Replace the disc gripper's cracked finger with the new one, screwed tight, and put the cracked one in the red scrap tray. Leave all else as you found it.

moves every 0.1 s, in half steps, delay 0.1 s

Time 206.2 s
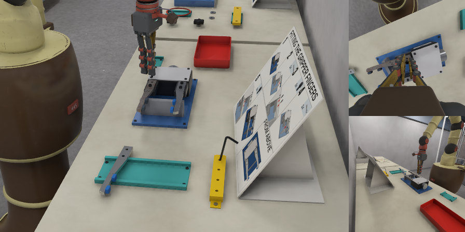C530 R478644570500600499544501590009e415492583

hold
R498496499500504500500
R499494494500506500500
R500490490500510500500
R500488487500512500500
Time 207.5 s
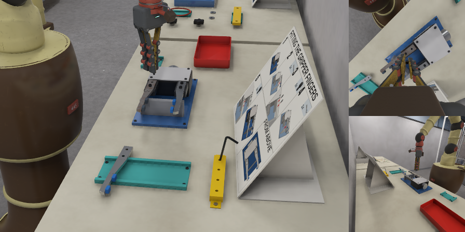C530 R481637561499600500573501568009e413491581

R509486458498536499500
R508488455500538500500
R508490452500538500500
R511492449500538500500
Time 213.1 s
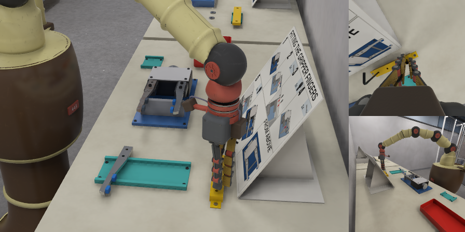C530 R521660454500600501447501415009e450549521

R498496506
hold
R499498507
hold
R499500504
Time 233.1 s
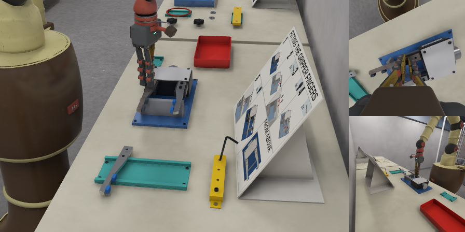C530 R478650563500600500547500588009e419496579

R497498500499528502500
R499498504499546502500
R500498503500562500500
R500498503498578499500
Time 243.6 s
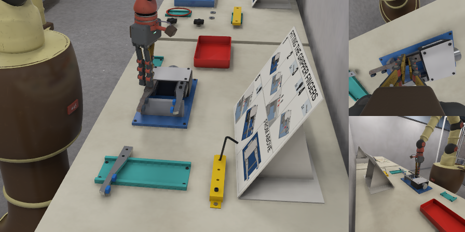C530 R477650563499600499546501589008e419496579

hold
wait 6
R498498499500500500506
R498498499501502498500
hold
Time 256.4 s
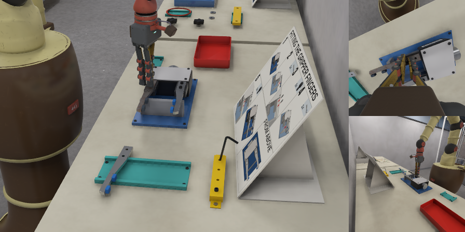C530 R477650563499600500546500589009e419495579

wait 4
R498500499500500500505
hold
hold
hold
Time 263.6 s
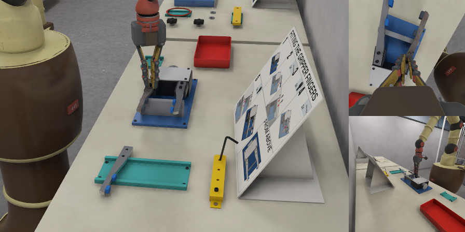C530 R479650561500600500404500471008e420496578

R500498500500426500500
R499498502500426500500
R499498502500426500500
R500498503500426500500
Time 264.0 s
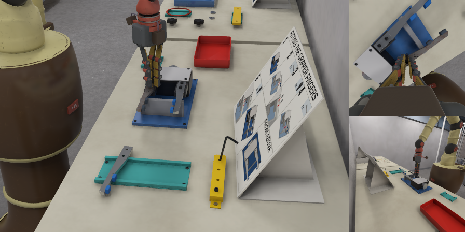C530 R479650561500600500429500430008e420496578

R499498502500426500500
R499498502500426500500
R499498502500426500500
R499498502500426500500
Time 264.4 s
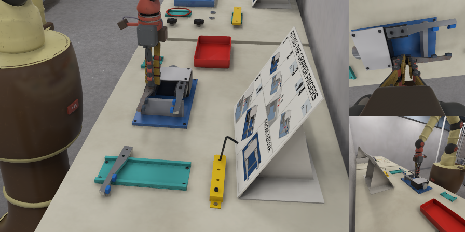C530 R480650562500600500483500401008e421496579

R496498502500428500500
R496500502500428500500
R496500502500426500500
R494500501500426500500
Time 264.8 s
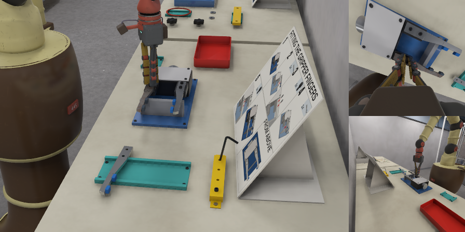C530 R480650563499600500537500407008e421496579

R494500501500426500500
R494500501500426500500
R493500499500426500500
R493500499500426500500
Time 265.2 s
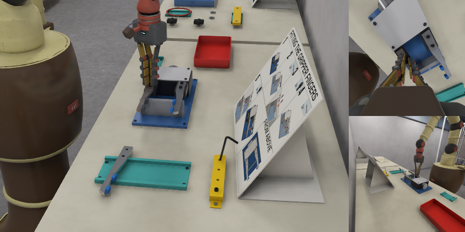C530 R479650563499600500580501440008e420496579

R493500499500426500500
R494500498500426500500
R494498498500428500500
R494498498500428500500
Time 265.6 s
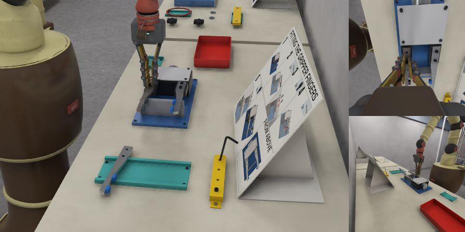C530 R479650564499600499600501492008e420496579

R493496496501426498500
R493496496501426498500
R495494496500426500500
R495494496500428500500
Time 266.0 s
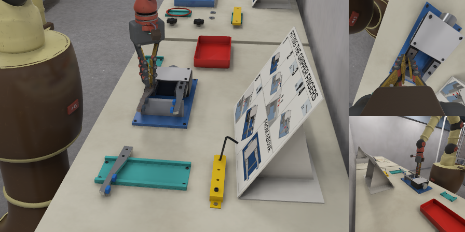C530 R478650563500600500589500545008e419495579

R495494496500436500500
R495494496500446500500
R497494497500458500500
R497496497500470500500
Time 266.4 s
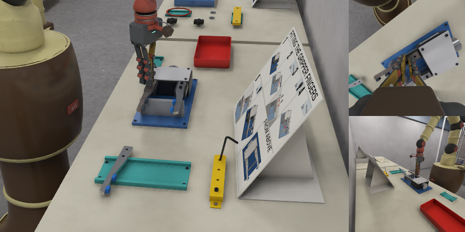C530 R477649563500600500558500581008e419495579

hold
R496496499500496500500
hold
hold
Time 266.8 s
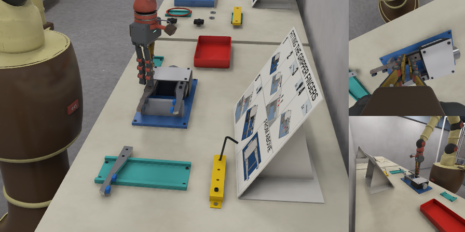C530 R477649563500600500547500588008e418495579

R498498499
hold
hold
hold
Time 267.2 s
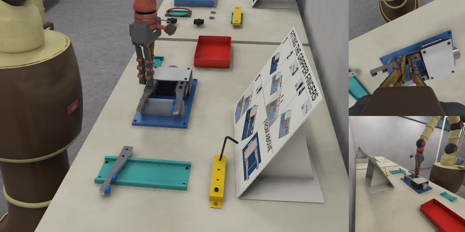C530 R477649563500600500547500588008e418495579

hold
R497494500
R497492497
R497488497
R496484499
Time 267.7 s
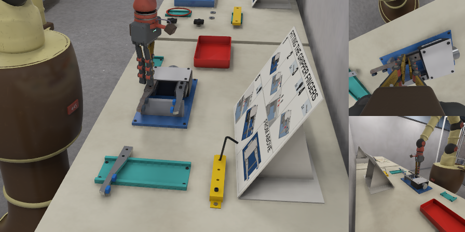C530 R477648563500600500547500588008e418495579

R497478500
R497474500
R498474499500502500500
R497476497500506500500
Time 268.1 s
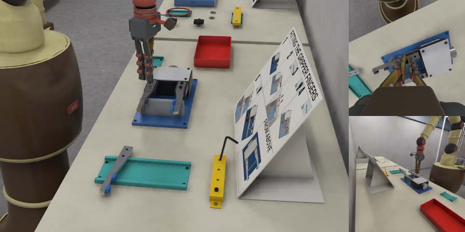C530 R477645563500600500547500588008e415493580

R499480494500512500500
R501482493500518500500
R503482490500522500500
R505482484500526500500
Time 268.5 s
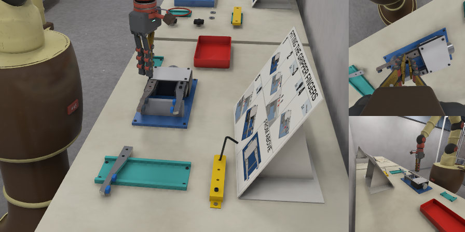C530 R477641562500600500554501584008e413491581

R507484475500528500500
R507484469500530500500
R510484462500534500500
R514486455498536499500
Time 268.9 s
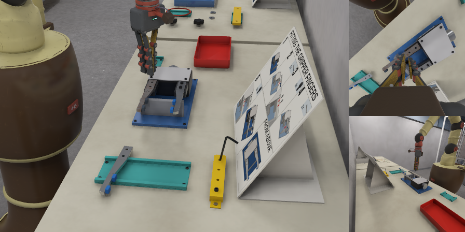C530 R479638557499600500570501571008e412491579

R514490452498538499500
R513490449500538500500
R512492450500540500500
R514494452498540499500
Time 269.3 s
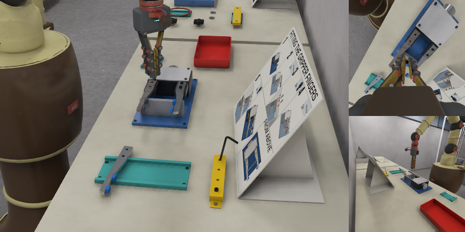C530 R483636547500600500587500549008e415492575

R512494450498540499500
R512494445498540499500
R514494442500540500500
R514494442499540502500
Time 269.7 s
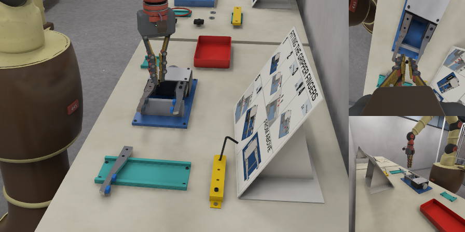C530 R486635536500600500598500521008e417494570

R513494440497538500500
R510496441498538499500
R508496439498540499500
R512494438500540500500
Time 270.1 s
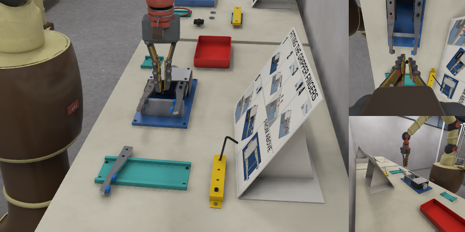C530 R489635524499600500600501491008e421496564

R514496439500540500500
R514496439498540499500
R513496443497540500500
R513494446497540500500
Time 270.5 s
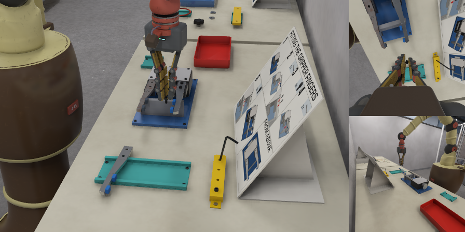C530 R493634510500600500592501462008e424500557

R512496450498540499500
R515496453498538499500
R512498453500538500500
R512498453500540500500
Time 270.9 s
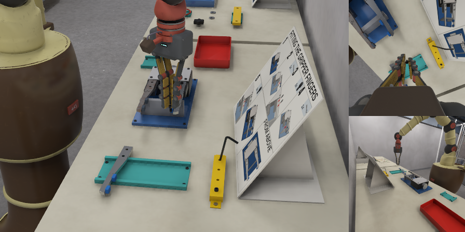C530 R496634499499600500577500436008e428504551

R512500453498540499500
R511500455498540499500
R511502455498540499500
R514504452498540499500
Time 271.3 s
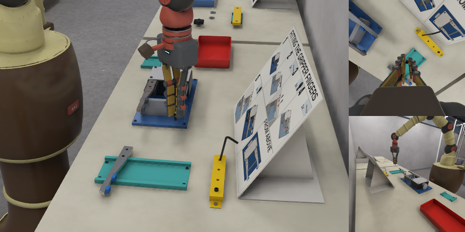C530 R498634490499600500558501419008e431508545

R517508454500540500500
R519508458500540500500
R518508463497538500500
R518508466497538500500
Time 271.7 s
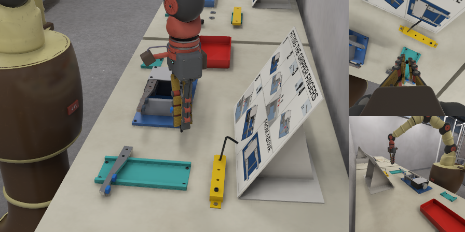C530 R503637478499600501527501404008e434514538

R521508468498540499500
R524510471498540499500
R526512477498538499500
R528512482498536499500
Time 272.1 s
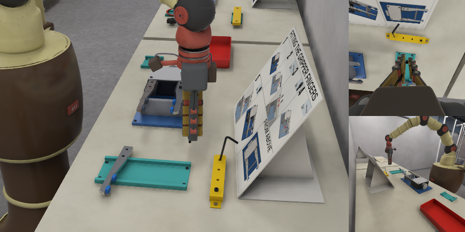C530 R507639471499600501498501400008e439521533

R529514487500534500500
R528520492500532500500
R528526492498530499500
R526530493498526499500
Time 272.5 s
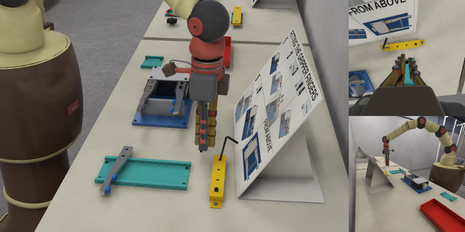C530 R514644467499600501472501404008e443528530

R524530493498522499500
R522528495498520499500
R520522498498518499500
R517518498498514499500
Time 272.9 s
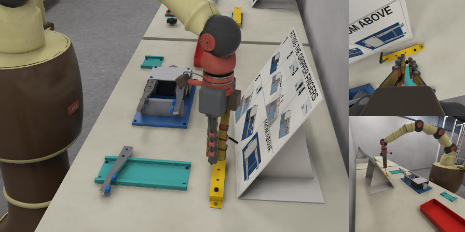C530 R520651465499600501455500410008e448536528

R511514499498510499500
R508510499501508498500
R504508501
R500510503498502499500
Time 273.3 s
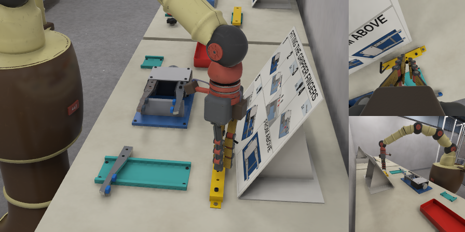C530 R523655464500600501448500415008e450541527

R496512505
R496510505
R497510503
R499508502
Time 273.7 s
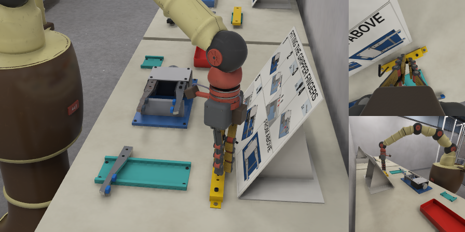C530 R523658464500600500447500415008e451542526

R499506502
R499502502
hold
R499496504
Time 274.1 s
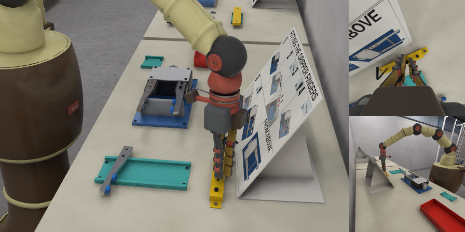C530 R523660464500600500447500415008e451544526

hold
R497498503
hold
R497496503
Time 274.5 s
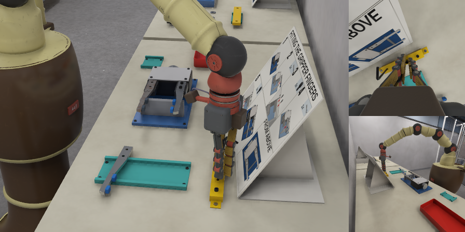C530 R523660464500600500447500415008e451543526

hold
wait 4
R499496504
hold
R499494504
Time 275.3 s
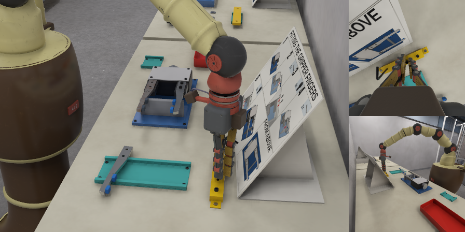C530 R523660464500600500447500415008e451543526

R499494504
hold
hold
R497498503
hold
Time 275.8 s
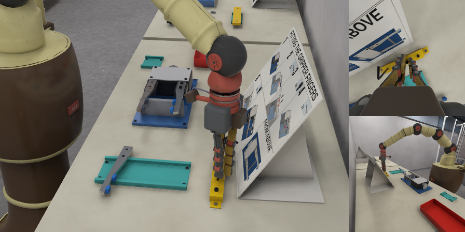C530 R523660465500600500447500415008e451543526

R497498503
R499498502
hold
R499498502
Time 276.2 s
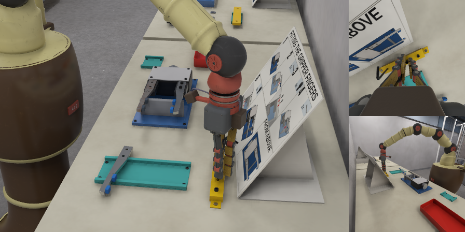C530 R523661465500600500447500415008e451543526

R497498503
R499500504
hold
R497498503
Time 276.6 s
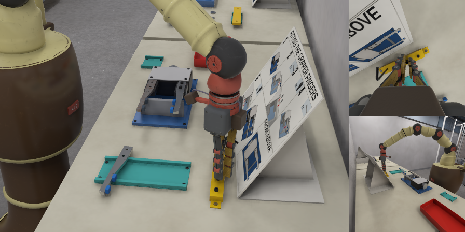C530 R523661465500600500447500415008e451544526

R497500503
hold
R500502503
R499502502
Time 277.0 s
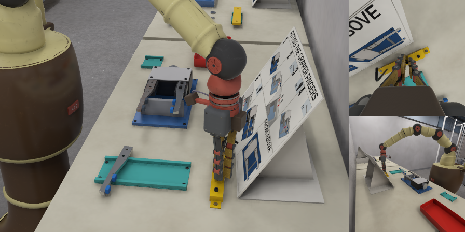C530 R523662465500600500447500415008e451544526

R499502502
R499502502
hold
R497500503
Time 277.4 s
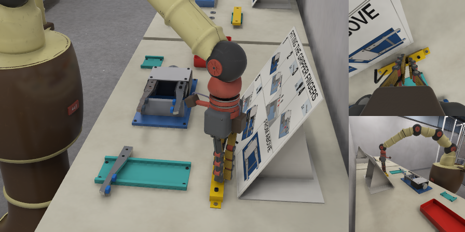C530 R523663465500600500447500415008e452545526

hold
R499498504
R499498504
hold
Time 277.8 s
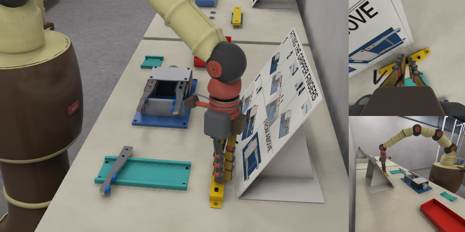C530 R523664465500600500447500415008e452545526

R497498503
R497500503
hold
R497496503
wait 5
R499496502500500500508
hold
hold
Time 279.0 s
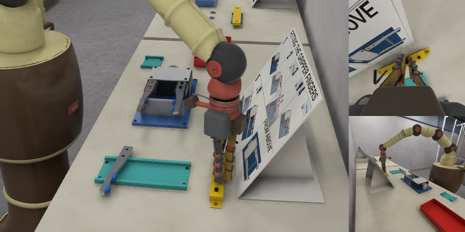C530 R523664465500600500447500415008e452545526

hold
hold
hold
R497494503
R497486503
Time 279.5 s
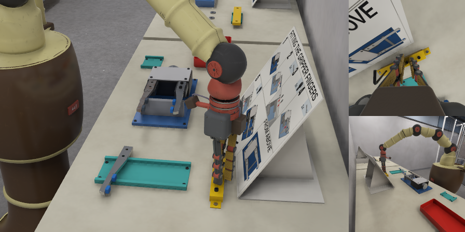C530 R523664465500600500447500415016e452546526

R497474503
R497458503500502500500
R493448505500506500500
R478436511500516500500
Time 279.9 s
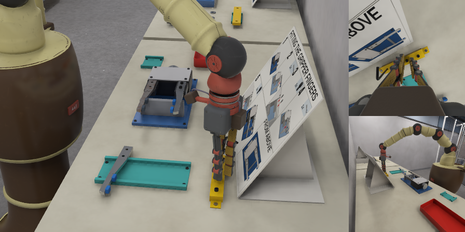C530 R523661465500600500447500415016e451543526

R458428520502524501500
R443428528502530501500
R437440539502532501524
R443456551502534501500
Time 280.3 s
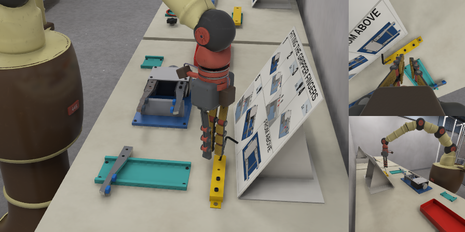C530 R515646468500600501434501425016e444529530

R452470564502536501500
R461478579500536503500
R466478591500536503500
R467480600502536501500
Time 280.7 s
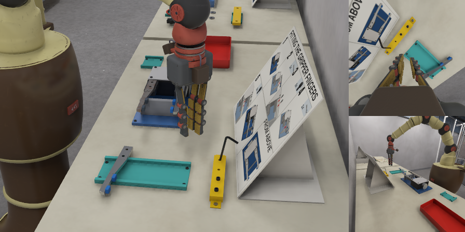C530 R505639481500600500417501445022e436515539

R466484601502536501500
R466488599502536501500
R464492595502534501500
R462496593502534501500
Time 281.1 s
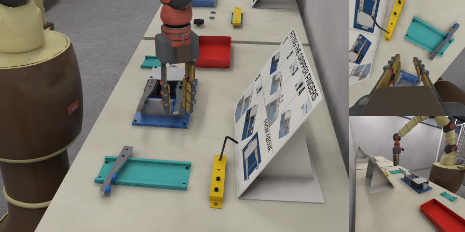C530 R498636502500600500405500469040e429505552

R460498599502534501500
R458500602502532501500
R455504603503532500500
R456508601501534498500
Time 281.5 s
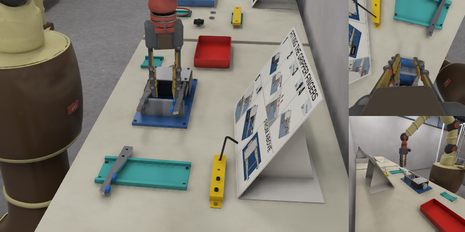C530 R489637523500600500400500494040e422497563

R457512597502534501500
R463512583502530501500
R470514568503526500500
R478524549503520500500
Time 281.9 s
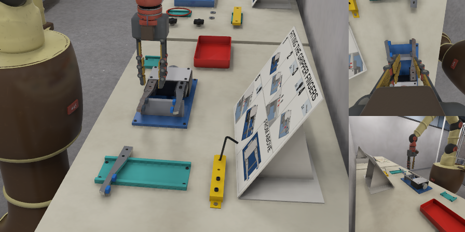C530 R481639543500600499402500519040e416493573

R481534536502516501500
R487534523502512501500
R493524515503508500500
R494512508
